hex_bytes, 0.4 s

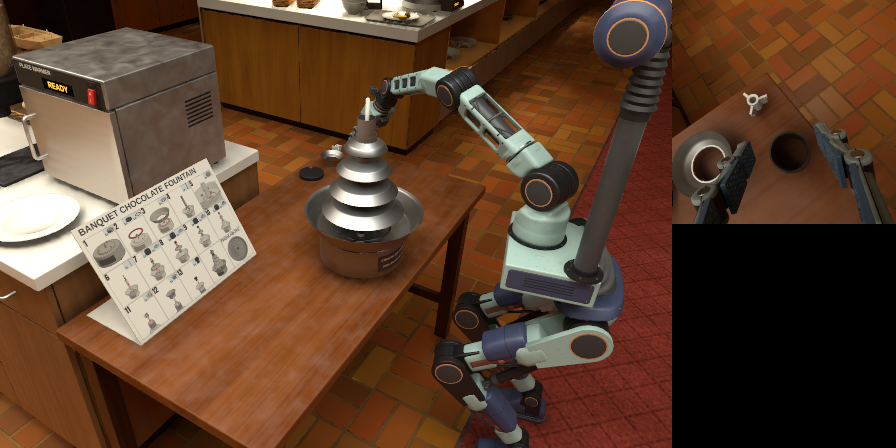R 105 831 1884, -33 82 47, 82 0 57, 68. Base. Camera 923, 1 54 84, 100 -1 0

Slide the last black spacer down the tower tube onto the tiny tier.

7797FE8C2800800800871800800800
